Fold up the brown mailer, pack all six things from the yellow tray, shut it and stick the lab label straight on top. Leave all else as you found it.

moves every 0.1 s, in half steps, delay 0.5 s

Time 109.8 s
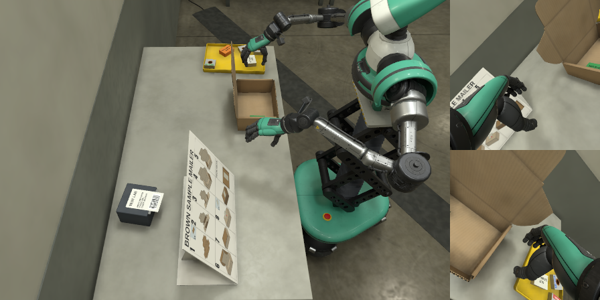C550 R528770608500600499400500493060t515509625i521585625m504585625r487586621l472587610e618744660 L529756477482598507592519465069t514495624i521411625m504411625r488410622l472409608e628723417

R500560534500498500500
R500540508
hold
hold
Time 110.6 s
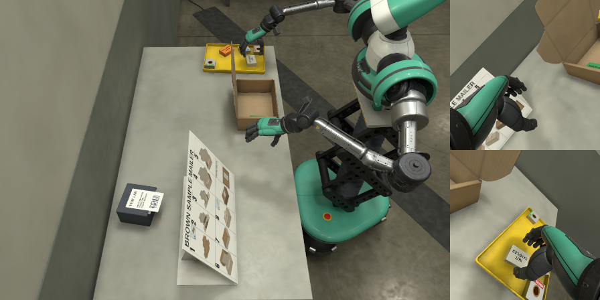C550 R527784637500600499401500488061t515509624i521585625m504585625r487586621l472587610e632733668 L529756477482598507592519465069t514495624i521411625m504411625r488410622l472409608e628723417

R503562500t500505500i500495500m500495500r500495500l500496500
R501548499i500495500m500495500r500495500
R501530499t500504500i500495500m500495500r500495500l500497500
Rt500504500i500495500m500495500r500495500l500497500
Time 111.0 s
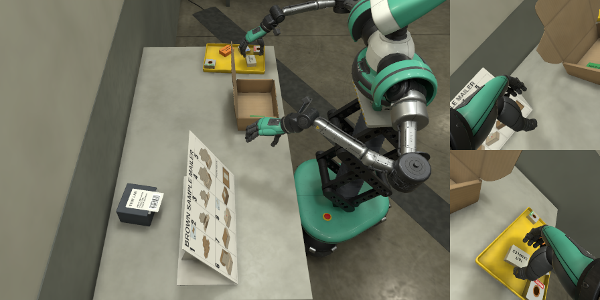C550 R527785637500600499401500488061t515509624i521585625m504585625r487586621l472587610e632733668 L529756477482598507592519465069t514495624i521411625m504411625r488410622l472409608e628723417

Rt500504500i500495500m500495500r500495500l500497500
Rt500504500i500495500m500495500r500495500l500497500
Rt500504500i500495500m500495500r500495500l500497500
Rt500500499i500499500m500499500r500495500l500496500
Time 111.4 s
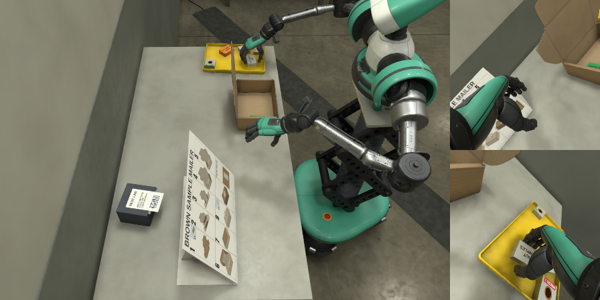C550 R528795637500600499401500488050t515514625i521579625m504579625r487580621l473583610e632738666 L529756477482598507592519465069t514495624i521411625m504411625r488410622l472409608e628723417

Rt501517497i500492499m500496499r500499500l500492500
Rt503534490i500484496m500492497r501497499
Rt504545483i499477493m500489496r501494499
Rt503543484m501488496
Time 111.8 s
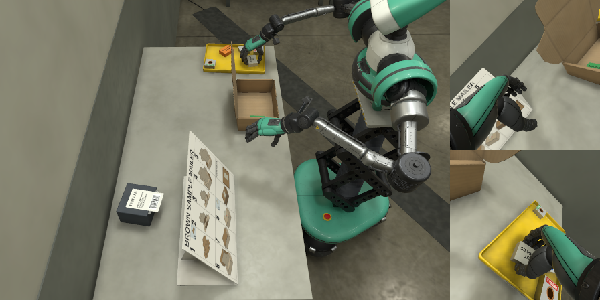C550 R528795637500600499401500488042t515516625i521574626m504574626r487574621l473579610e632738666 L529756477482598507592519465069t514495624i521411625m504411625r488410622l472409608e628723417

Rt502544483i499474492m501486496l500498499
R500496500
R500482500i500474492r500494499l500498500
R500466500
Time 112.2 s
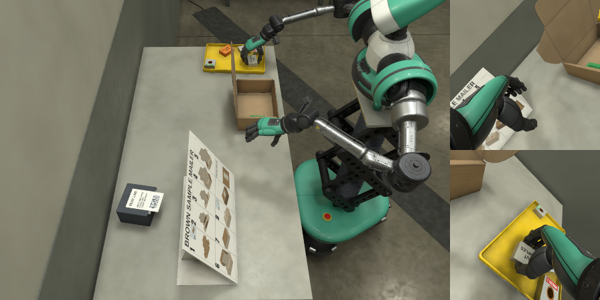C550 R528795637500600499401500488039t517519624i521573626m504573625r488573621l472572610e632738666 L529756477482598507592519465069t514495624i521411625m504411625r488410622l472409608e628723417

R501446499
R501436499l501498500
R501452499
R500478500
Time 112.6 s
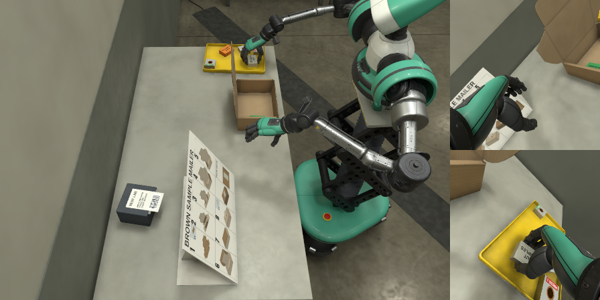C550 R528794637500600499401500488038t517519624i520573626m504573625r487572622l472571609e632737666 L529756477482598507592519465069t514495624i521411625m504411625r488410622l472409608e628723417

hold
hold
Rt500544483r501494498
R500482497
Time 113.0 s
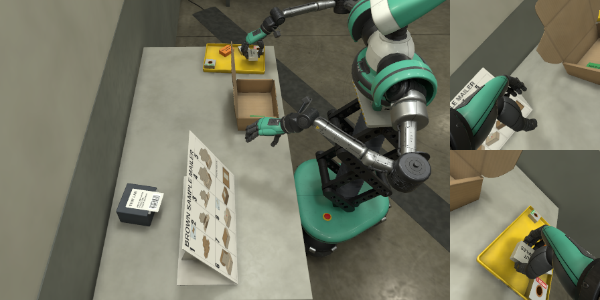C550 R528784637500600499401500488038t517519624i520573626m504573625r487572622l473570609e632732668 L529756477482598507592519465069t514495624i521411625m504411625r488410622l472409608e628723417

R501450493500502500500
R501426470500504500500
R500422435500504500500
R500442398500506500500
R499466376
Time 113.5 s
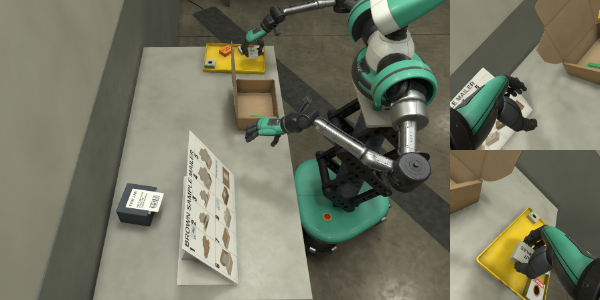C550 R528783637500600499401500488038t517519624i520573626m504573625r487572621l473570609e632732668 L529756477482598507592519465069t514495624i521411625m504411625r488410622l472409608e628723417

R501486363501504499500
R502492359501504499500
R502494359500506500500
R502494361
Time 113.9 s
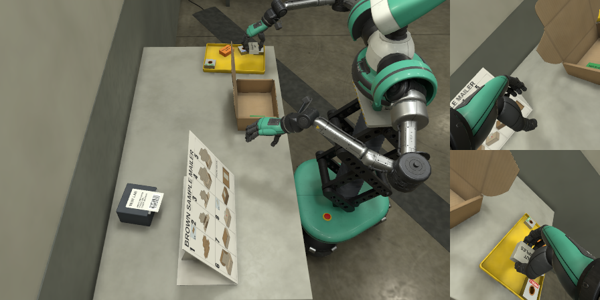C550 R528770628500600499400500491038t516519624i520573626m504573625r487572621l473570609e627734666 L529756477482598507592519465069t514495624i521411625m504411625r488410622l472409608e628723417

R501494366500504500500
R501492366500504500500t499544482
R501496366500504500500
R504500366499504501500
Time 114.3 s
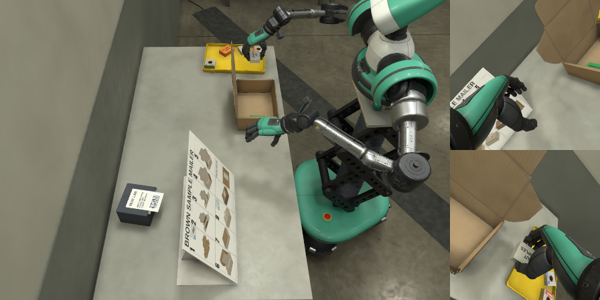C550 R528767601500600500400500495038t516519624i520573626m504573625r487572621l473570609e611747654 L529756477482598507592519465069t514495624i521411625m504411625r488410622l472409608e628723417

R505528384499504501500e460516418
R505570412e488524446
R504604450500502500500e515532476
R504616482e533534498
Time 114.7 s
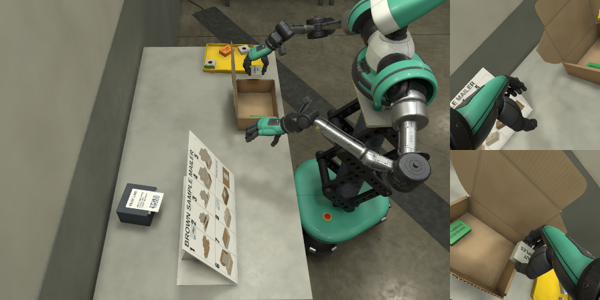C550 R528766574500600499400500498038t515519624i520572626m504573625r487572621l473570609e595754636 L529756477482598507592519465069t514495624i521411625m504411625r488410622l472409608e628723417

R504602499
R503580503
R501550501
hold
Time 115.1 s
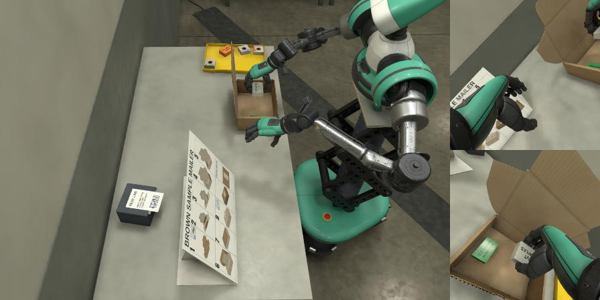C550 R528775553500600499400500500038t515519624i520572626m504573625r487573621l473570609e591758623 L529756477482598507592519465069t514495624i521411625m504411625r488410622l472409608e628724417

hold
hold
hold
hold
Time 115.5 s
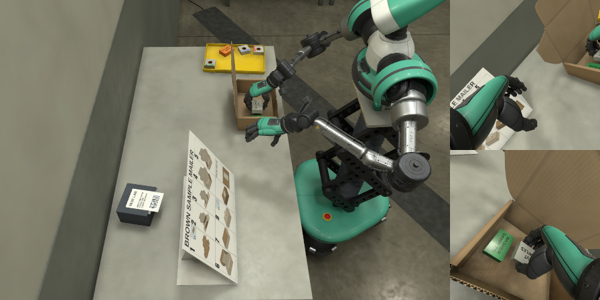C550 R529793551500600499400500501038t515519624i520572626m504573625r487573621l473570609e596763624 L529756477482598507592519465069t514495624i521411625m504411625r488410622l472409608e628723417

R500500500
Rt500524494i500487497m500493498r500497499l500499500
R500498500t499500500i500499500m500499500r500499500l500500501
R501496501t500499500i500501500m500501500r500501500l500501500
Rt500499500i500502500m500502500r500502500l500502500
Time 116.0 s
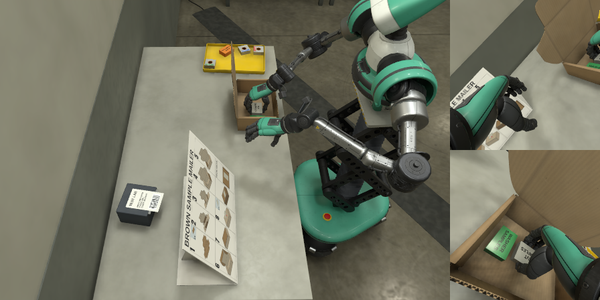C550 R529795551500600499400500501039t515519624i520572626m504573625r487573621l473570609e597763624 L529756477482598507592519465069t514495624i521411625m504411625r488410622l472409608e628723417

Ri500503500m500503500r500503500l500503499
Rt500499500i500503500m500503500r500503500l500503500
R500484500t500494500i500507500m500507500r500508500l500509500
R500456500t500493500i500508500m500508500r500509500l500512500
R501422501t500496500i500505500m500505500r500505500
R503394503
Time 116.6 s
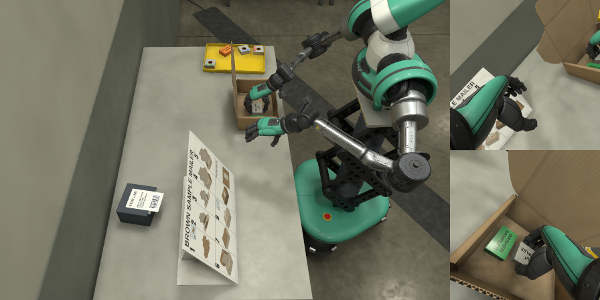C550 R529795551500600499400500501044t515516624i520575626m504575626r487575621l473572610e597763624 L529756477482598507592519465069t514495624i521411625m504411625r488410622l472409608e628723417

R503386523i501500500e468464507
R500396557501502499500
R498428596t500496500i500504500m500504500r500504500l500504500
R496464623500504500500
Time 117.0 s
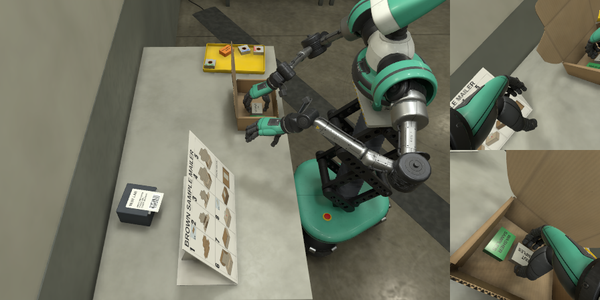C550 R529789552500600499400500501057t515510625i520582626m504583626r487583622l472583610e595761624 L529756477482598507592519465069t514495624i521411625m504411625r488410622l472409608e628723417

R496488637l500503500
R495498639500504500500
R492498639
R488498637501504499500e568460579
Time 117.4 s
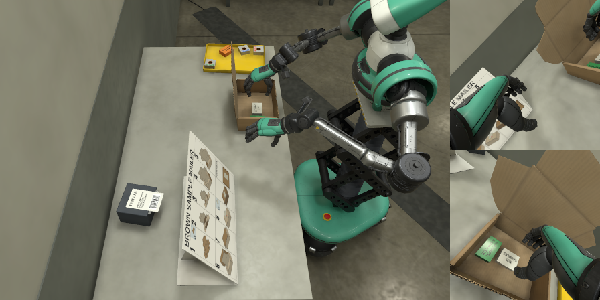C550 R529768559500600499400500502058t515510625i521583626m504583626r487584622l472586609e592755629 L529756477482598507592519465069t514495624i521411625m504411625r488410622l472409608e628723417

R472496633501504499500e555458563
R452496625500504500500e533464541
R427498608500504500500
R401498585500504500500
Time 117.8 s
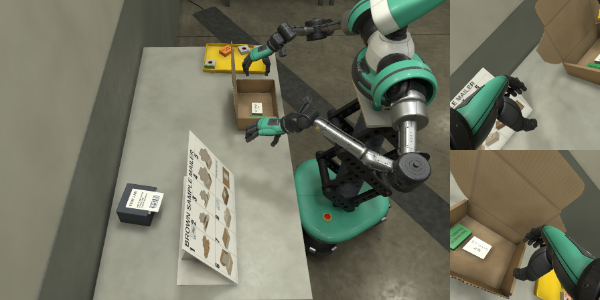C550 R528766585499600499400499504066t515506625i521587626m504587626r487587622l473588609e605751648 L529756477482598507592519465069t514495624i521411625m504411625r488410622l472409608e628723417

R384498563500504500500
R376500551501504501500
R373504546501504501500
R373512546501504501500
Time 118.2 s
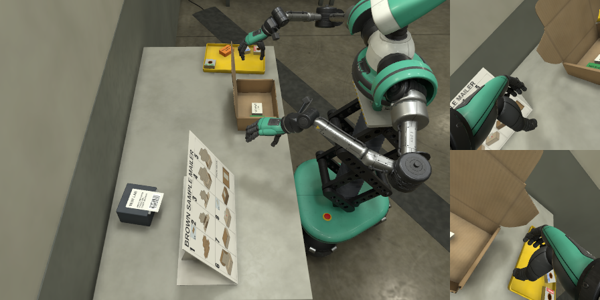C550 R522765611500600499400500506066t515506625i521587626m504587626r487587622l473588610e612744657 L529756477482598507592519465069t514495624i521411625m504411625r488410622l472409608e628724417

R388536539501506501500
R414568530
R446584517503504503500
R476578507
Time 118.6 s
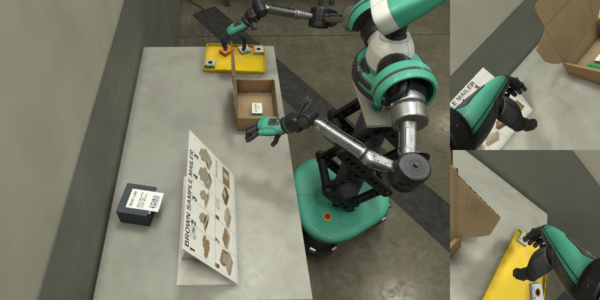C550 R499765625501600499400501508066t515506625i521587626m504587626r487587622l473588610e597743647 L529756477482598507592519465069t514495624i521411625m504411625r488410622l472409608e628723417

R493554499501502504500
R500528497
hold
hold
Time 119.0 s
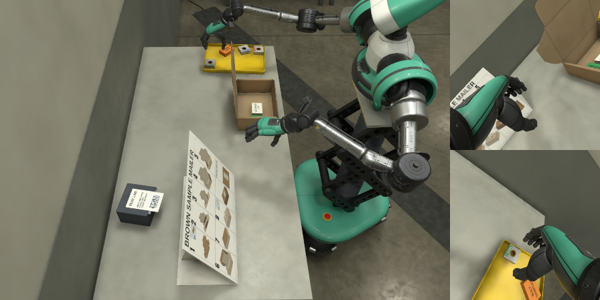C550 R479774633502600498401502511066t515506625i521587626m504587626r487587622l473588610e585740635 L529756477482598507592519465069t514495624i521411625m504411625r488410622l472409608e628723417

hold
hold
hold
R499498499
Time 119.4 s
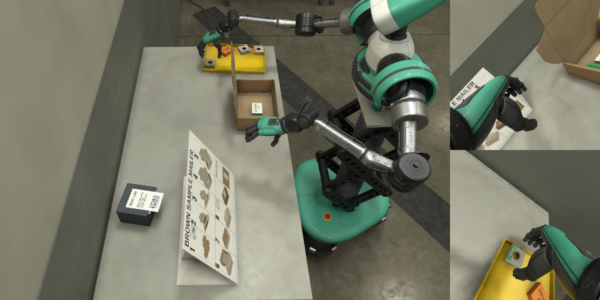C550 R477784633500600499401500512066t515506625i521587626m504587626r487587622l473588610e585742634 L529756477482598507592519465069t514495624i521411625m504411625r488410622l472409608e628723417

hold
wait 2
R500518497t500503500i500499500m500497500r500497500l500500499
R499536496t500508500i500493500m500491500r500491500l500494500
R499546496t500512500i500489500m500488500r500488500l500492499
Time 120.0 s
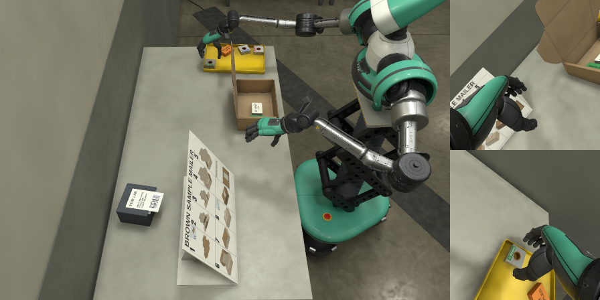C550 R476784633500600499401500512066t515506625i521587626m504587626r487587622l473588610e585742634 L529756477482598507592519465069t514495624i521411625m504411625r488410622l472409608e628723417

R499536499t500511500i500489500m500487500r500488500l499493499
R500522500t500510500i500489500m500494500r500495500l499492499
R503508500t500503500i500494500m500499500r500495500l500495500
R511508500t500503500i500496500l500495500
R521508501t500500499m500498499r500496500l500496500
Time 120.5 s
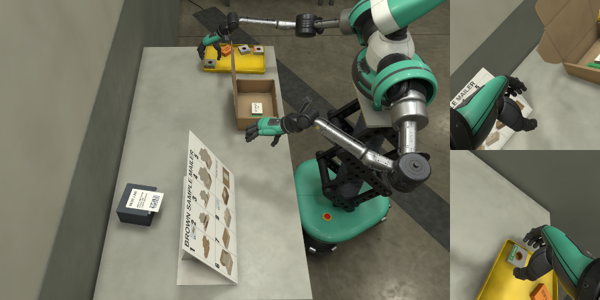C550 R476788632500600499401500512055t515511625i521582626m504581626r487581622l473583610e585743632 L529756477482598507592519465069t514495624i521411625m504411625r488410622l472409608e628723417

R527506501t501516496i500489497m501494498r500495500l500494500
R528506503t503530490i500482495m501490497
R527506501t504535487i500479493m501489497
R524502501t504533488i499480494m500489497
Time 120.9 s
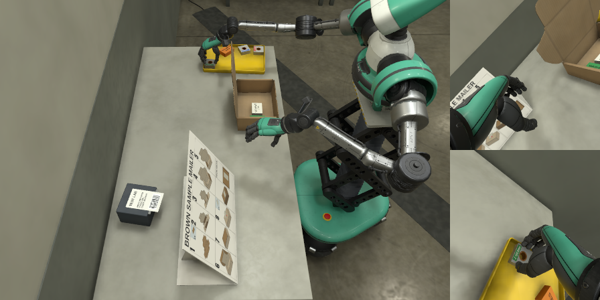C550 R476791632499600499401499512037t515521625i521572626m504574626r487572622l472574609e586744632 L529756477482598507592519465069t514495624i521411625m504411625r488410622l472409608e628723417

R517488500t504522494i499489497m499495498r500505501l500505501
R508472500t503500500i499505500m499505500r500513501l500513501e503488514
R503458500t502484501i500516500m500512500r501515500l499520500
R501456501t501480501i500517500m500513500r501513500l501515499
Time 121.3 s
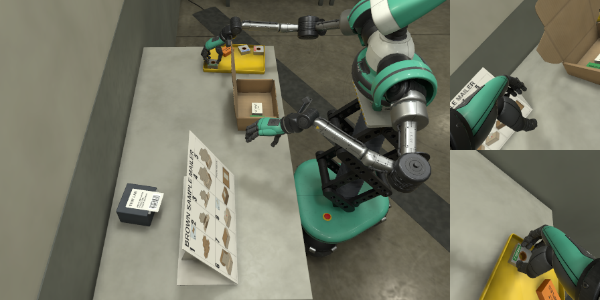C550 R480791632499600499401499512034t514523624i521570626m504574625r487566622l472568609e590747636 L529756477482598507592519465069t514495624i521411625m504411625r488410622l472409608e628723417

R501470499t500484500i500512500r500510499
Ri500503500m500503500l501502499
hold
hold
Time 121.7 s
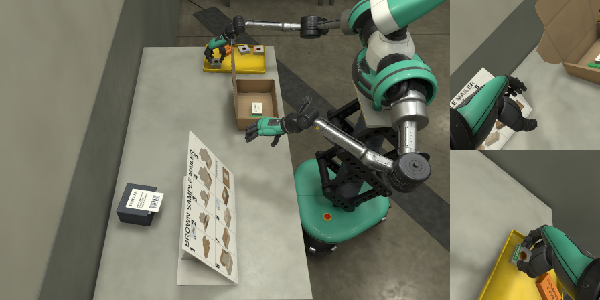C550 R483787632499600499401500512041t515522624i521576626m504579625r487578622l472582611e592746639 L529756477482598507592519465069t514495624i521411625m504411625r488410622l472409608e628723417

hold
R500526500500496500500
R500552497500492500500t500504500i500499500m500497500r500497500l499502499
R500564497500490500500t500506500i500497500m500495500r500495500l499499499
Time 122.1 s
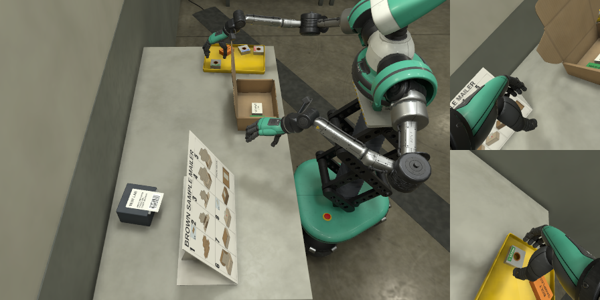C550 R483783632500600499401500512066t515506624i521588626m504588625r487587622l473588609e591745640 L529756477482598507592519465069t514495624i521411625m504411625r488410622l472409608e628723417

R497550497500490500500t500506500m500495500r500495500l499500499
R497528500t500505500i500496500m500495500r500495500l499501499
R499510499t500504500i500497500m500495500r500495500l499503498
Rt500504500i500496500m500495500r500495500l499503498
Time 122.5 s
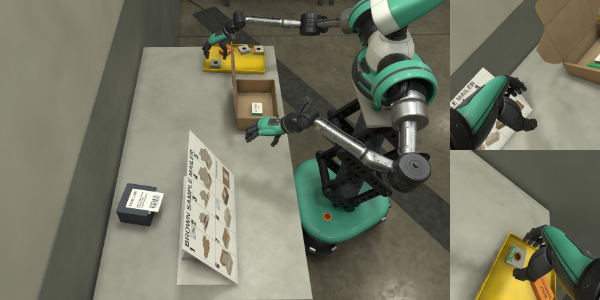C550 R483788632500600499400500510065t515507624i521587626m504587625r487587621l473586610e592746639 L529756477482598507592519465069t514495624i521411625m504411625r488410622l472409608e628723417

R501500499t500504500i500496500m500495500r500495500l499508498
Rt500504500i500495500m500495500r500495500
Rt500499500i500495500m500500499r501500500
Ri500494500m500501500r500501500
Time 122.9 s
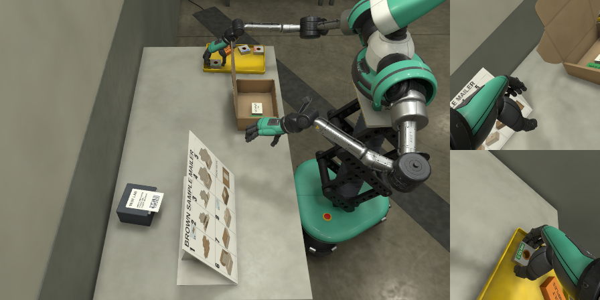C550 R483795632500600499400500505053t515514624i521583626m504580625r487580622l473582611e592748637 L529756477482598507592519465069t514495624i521411625m504411625r488410622l472409608e628723417

Rt500501500i500499500m500499500r500499500
Rt501519497i500492498m500494499
Rt503536490i499483496m500489497r500496499l500499500
Rt504546484i499477494m500487496r500494499l500498501
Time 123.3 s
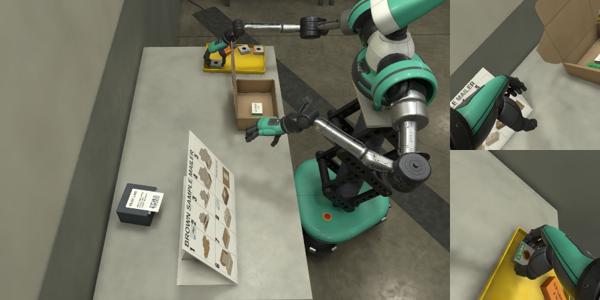C550 R483795631500600499400500505048t516515624i521577626m504577626r488577622l472590609e592748637 L529756477482598507592519465069t514495624i521411625m504411625r488410622l472409608e628723417

R500496500t503543484i499476494r500493499l500498501
R501484501t503544484i500475493m501485496l500498501
R500466500l500499500
R501444499
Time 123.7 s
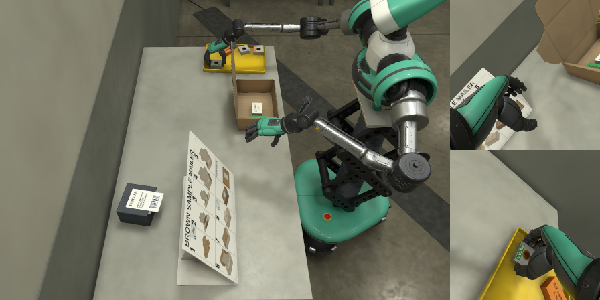C550 R483795631500600499400500505044t516517624i521576625m504576625r487576622l472590609e592748637 L529756477482598507592519465069t514495624i521411625m504411625r488410622l472409608e628723417

R500434497
R501452499l500499500
hold
hold
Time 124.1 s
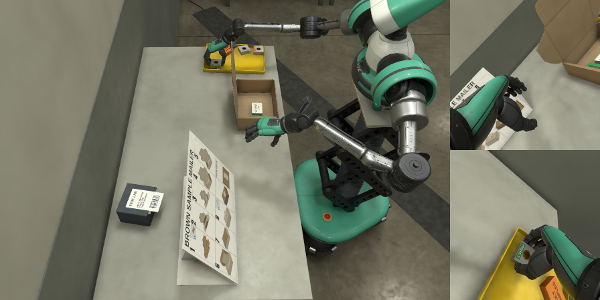C550 R483792632500600499400500506043t517517624i521576625m504576625r487575622l472587610e592747638 L529756477482598507592519465069t514495624i521411625m504411625r488410622l472409608e628723417

R500498500
hold
R503478500
R507444499
